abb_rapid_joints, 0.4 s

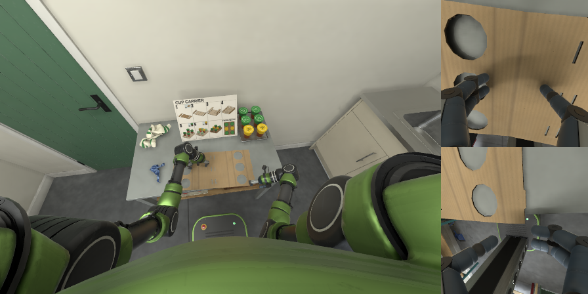R joints 36 -10 89 52 -114 62, 325 -247 809, 0 38 -93, -2 -93 -38, 48, tips 0 -33 129, 12 32 131, -12 32 131. L joints -10 6 79 34 -80 95, 493 101 804, 1 11 -99, 0 -99 -11, 84, tips 0 52 145, 12 -50 147, -12 -50 147. Torso joints 727. Base. Head -6 60. Camera 98 -8 1716, 50 -5 -87, -10 -99 0
T_ROB_R: MoveAbsJ [35.8,-10.2,88.9,52.3,-113.9,61.8], vmax, fine, tool0;
T_ROB_R: g_MoveTo 47.6;
T_ROB_R: Set_thumb [0.0,-33.0,129.4];
T_ROB_R: Set_index [11.5,31.8,130.7];
T_ROB_R: Set_middle [-11.5,31.6,130.7];
T_ROB_L: MoveAbsJ [-10.2,6.1,79.1,33.7,-79.8,95.4], vmax, fine, tool0;
T_ROB_L: g_MoveTo 84.3;
T_ROB_L: Set_thumb [0.0,51.7,145.5];
T_ROB_L: Set_index [11.5,-49.6,147.1];
T_ROB_L: Set_middle [-11.5,-49.6,146.7];
Set_torso [727.2];
Set_base [0.0,0.0,0.0];
Set_head [-5.9,59.9];

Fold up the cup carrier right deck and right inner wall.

T_ROB_R: MoveAbsJ [35.2,-9.2,84.6,49.9,-111.0,58.6], vmax, fine, tool0;
T_ROB_R: Set_thumb [0.0,-32.8,129.2];
T_ROB_R: Set_index [11.5,32.0,130.7];
T_ROB_R: Set_middle [-11.5,31.6,130.1];
T_ROB_L: MoveAbsJ [-11.5,4.3,80.3,31.9,-79.6,96.3], vmax, fine, tool0;
T_ROB_L: g_MoveTo 82.1;
T_ROB_L: Set_thumb [0.0,50.1,146.4];
T_ROB_L: Set_index [11.5,-49.9,147.1];
T_ROB_L: Set_middle [-11.5,-50.0,146.8];
Set_base [0.1,-0.1,0.0];
Set_head [-6.1,59.8];
